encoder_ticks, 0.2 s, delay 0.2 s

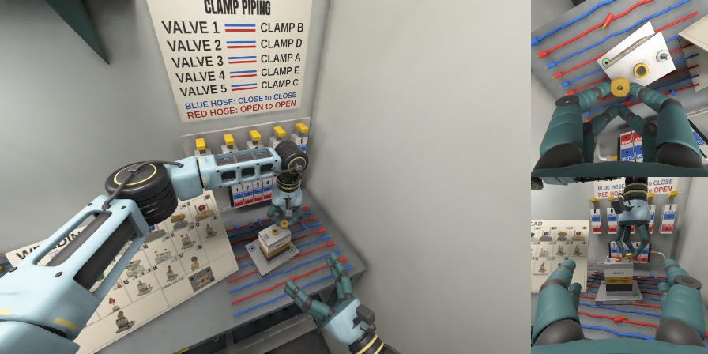R joints -38 37 -22 135 10 9 92, 357 -66 1011, 77 64 7, 64 -77 0, 112, tips 19 -66 131, 19 66 131, -19 66 131, -19 -66 131. L joints 88 12 -91 74 -91 89 157, 517 14 1007, 0 0 -100, -11 99 0, 20, tips 19 19 130, 19 -18 131, -19 -7 130, -19 4 130. Torso joints 756. Base. Camera 138 13 1468, 77 12 -62, 16 -99 0
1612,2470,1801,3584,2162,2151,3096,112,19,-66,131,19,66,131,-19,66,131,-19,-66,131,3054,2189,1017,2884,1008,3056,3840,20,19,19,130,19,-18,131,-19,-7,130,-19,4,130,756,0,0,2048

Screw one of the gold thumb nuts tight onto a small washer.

1612,2470,1801,3584,2162,2151,3096,112,19,-66,131,19,66,131,-19,66,131,-19,-66,131,3054,2179,1017,2876,1009,3057,3684,5,19,10,128,19,-3,125,-19,7,124,-19,-11,123,756,0,0,2048
